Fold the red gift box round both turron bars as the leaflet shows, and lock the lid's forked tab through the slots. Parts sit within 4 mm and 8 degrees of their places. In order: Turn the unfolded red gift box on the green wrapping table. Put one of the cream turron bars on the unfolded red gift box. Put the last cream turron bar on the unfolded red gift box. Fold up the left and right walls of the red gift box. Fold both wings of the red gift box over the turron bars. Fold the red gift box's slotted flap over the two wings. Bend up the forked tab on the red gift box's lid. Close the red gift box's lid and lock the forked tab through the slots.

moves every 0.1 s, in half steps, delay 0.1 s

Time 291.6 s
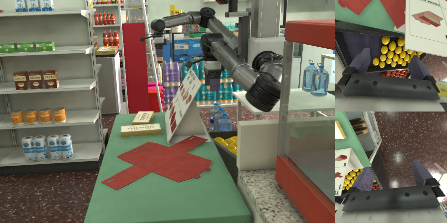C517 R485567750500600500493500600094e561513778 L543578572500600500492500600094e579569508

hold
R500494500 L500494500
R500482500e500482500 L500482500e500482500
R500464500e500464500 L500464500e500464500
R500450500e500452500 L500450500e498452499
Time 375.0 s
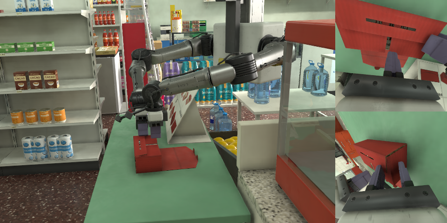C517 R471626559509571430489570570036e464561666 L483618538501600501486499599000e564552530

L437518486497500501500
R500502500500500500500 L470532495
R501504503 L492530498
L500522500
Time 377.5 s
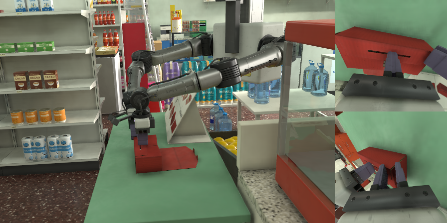C517 R463625557509574433490568573022e465563665 L472623536499600500486500599000e552558543

hold
hold
L506498502
L508484496
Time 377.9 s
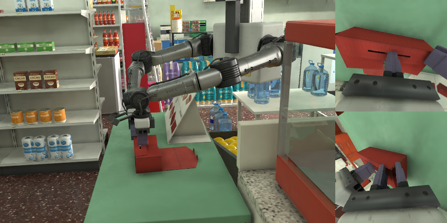C517 R463626557509573432490568572023e465563665 L472623535499600500486500599000e552558543

L517480466
L528484427
L540494402
L547498395e525498468
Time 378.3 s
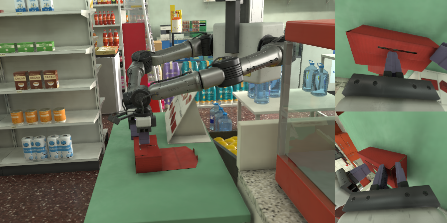C517 R463625557509573432490568572023e465563665 L475620529500600500486500599000e555557540

L547504395e523500476
L542510404
L528528440
L516540476
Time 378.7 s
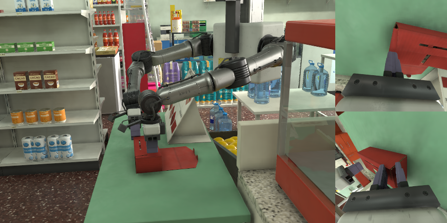C517 R463625557509573432490568572023e465563665 L484621508500600500486500599000e559557535

L504536508
L500522519
L498508518
L501504515
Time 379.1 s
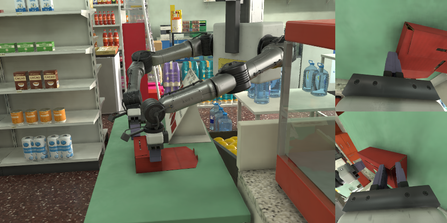C517 R463625557509573432490568572023e465563665 L485627506500600500486500599000e559561535

L500502513
L502502507
L505500497
L508500490
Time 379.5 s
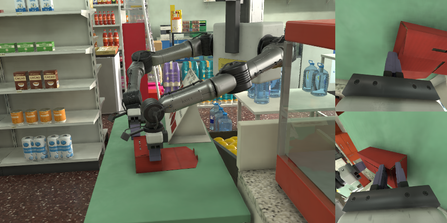C517 R463625557509573432490568572023e465563665 L485627508500600500486500599000e560561535

L508500490
hold
hold
hold
L518500502
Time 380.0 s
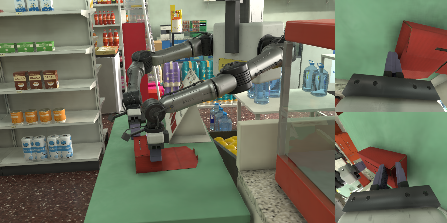C517 R463625557509573432490568572023e465563665 L486627507500600500486500599000e560561534

L539500504
L567500507e576474434
L584502521e590470430
L587504543
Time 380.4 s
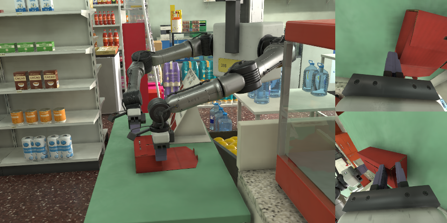C517 R463625557509573432490568572023e465563665 L493627508500600500486500599000e569559526

L580506564
L571508578
L568510583e545488477
L565510584e537488483
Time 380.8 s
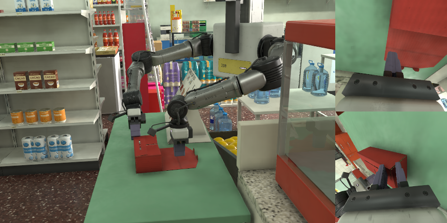C517 R463625557509573432490568572023e465563665 L509628520500600500486500599000e586555516

L563510584e534494486
L563510584e526498490
L563512584
L554522574
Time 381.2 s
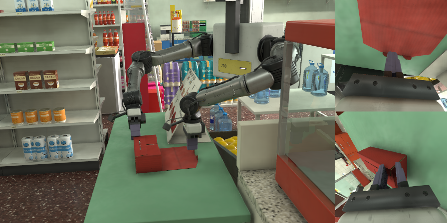C517 R463625557509573432490568572023e465563665 L521630537500600500486500599000e593553513

L543534562
L521540538
L505538518
L494530504
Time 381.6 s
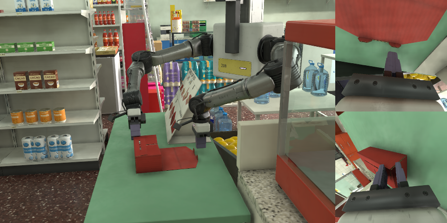C517 R463625557509573432490568572023e465563665 L530636550500600500486500599000e595556513

L494522500
L490512497
L490504497
L492498498
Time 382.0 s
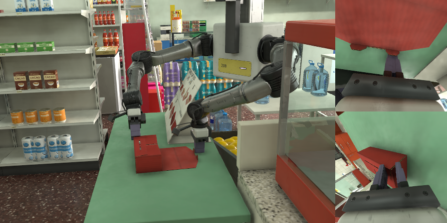C517 R463625557509573432490568572023e465563665 L528640550500600500486500599000e592559514

L494494498
L496484499
L494474498e496478499
L490460497
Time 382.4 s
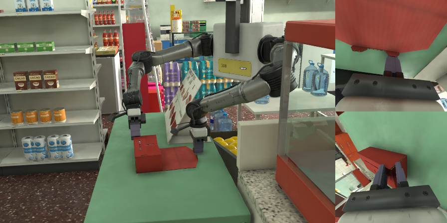C517 R463625557509573432490569572023e465563665 L527639550501600500486500599000e592559514

L487450496
L481444494
L478440491
L466438487
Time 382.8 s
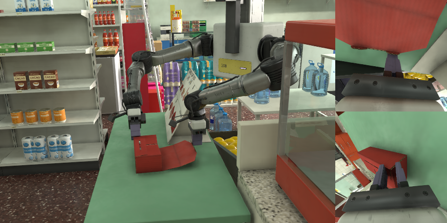C517 R463625557509573432490569572023e465563665 L525630550501600500486500599000e591553514

L454438485
L442442483
L435448481
L431458480e453478522
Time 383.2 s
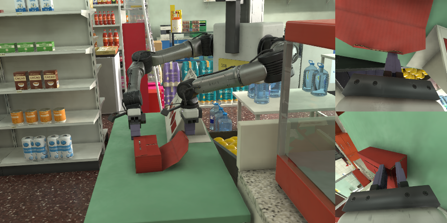C517 R463625557509573432490569572023e465563665 L517618547500600500486500599000e588548515

L425466480
L425476478
L429486479
L433494478
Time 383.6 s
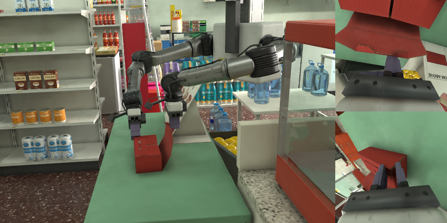C517 R463625557509573432490568572023e465563665 L502610542500600500486500599000e578545520

L437502480
L443512481
L446516485
L454518485e459514535
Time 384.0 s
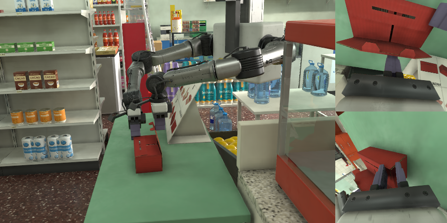C517 R463625557509573432490568572023e465563665 L488610538500600500486500599000e567548527

L458518486e459510537
L459516491e462516538
L460514493e462518540
L468516496
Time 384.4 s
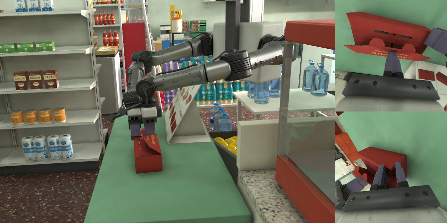C517 R463625557509573432490568572023e465563665 L479613535500600500486500599000e559551535

L474516496
L484514499
L494510500
L502508501
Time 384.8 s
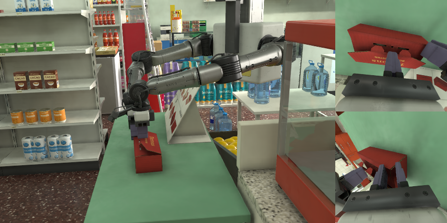C517 R463625557509573432490568572023e465563665 L473616535500600500486500599000e552554542

L506510500
L506512500
L506512500
hold
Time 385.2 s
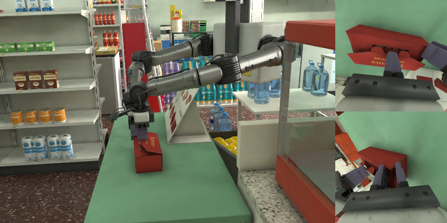C517 R463625557509573432490568572023e465563665 L473618535500600500486500599000e552555542

hold
hold
L502506501
L502510501
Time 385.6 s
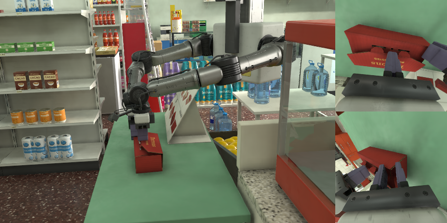C517 R463625557509573432490568572023e465563665 L473618535500600500486500599000e553555542

L500514500
L498514499
L498514499
L498514499
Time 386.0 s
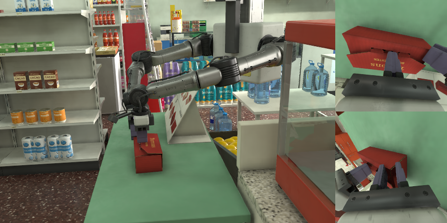C517 R463625557509573432490568572023e465563665 L472621535500600500486500599000e552557543

L498512499
L500510500
L502510501
L502510501
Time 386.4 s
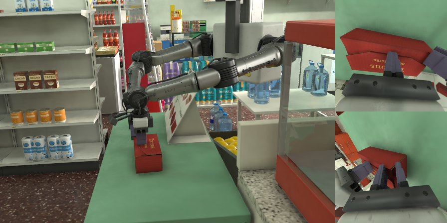C517 R463625557509573432490568572023e465563665 L471623534500600500486500599000e551559545

L502510501
hold
hold
R505500510e497484503 L503488499
R504480520508500501540 L508468494500502500540
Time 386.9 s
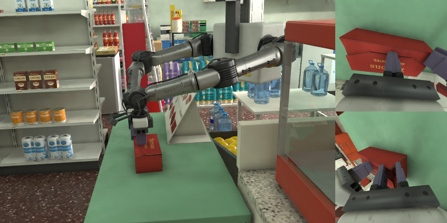C517 R463625557509573432490568572023e465563665 L471623534500600500486500599000e550559545

R500456540516500501540 L522444478500502500540
R491438552526500504540 L537432457500500500540
R491432560534500505540 L548428442499498502540
R493438561537500504540 L551434441500500500540e557450443
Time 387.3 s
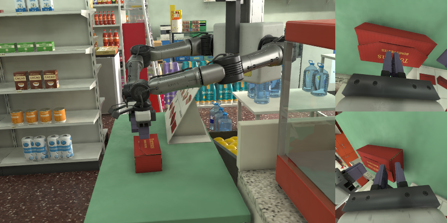C517 R463618565508580440489560579022e463554669 L476613530501600500487500599009e555553538

R495450555532500504540 L543450453500500500540
R495464542524500504540 L526464471500500500540
R496480524515500501540 L515484486501500498540
R499494508506500500536 L506494496501500498540
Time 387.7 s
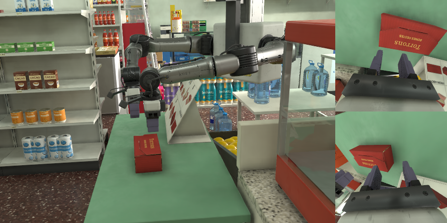C517 R461607575505591458488542590058e461542673 L484602521500600500487500599045e565545529

L501502498500500500540
hold
hold
hold
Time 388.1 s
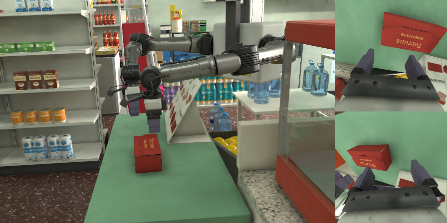C517 R461606576505592461488539591093e462541673 L485601520500600500487500599081e565545529

hold
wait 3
L498500499
hold
hold
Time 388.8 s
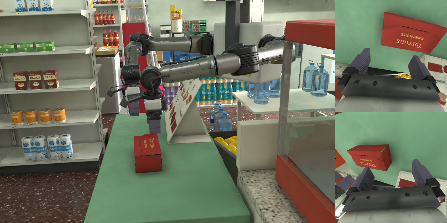C517 R461606576505592461488539591094e462541673 L485601520500600500487500599094e565545529

hold
hold
hold
hold
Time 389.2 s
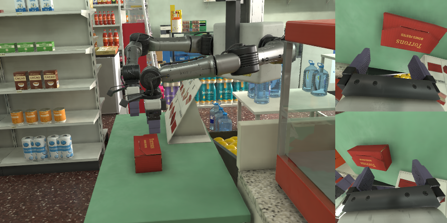C517 R461606576505592461488539591094e462541673 L484601520500600500487500599094e565545529

hold
hold
hold
hold
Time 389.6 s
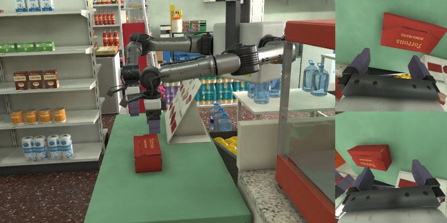C517 R461606576505592461488539591094e462541673 L484601520500600500487500599094e565545529

done
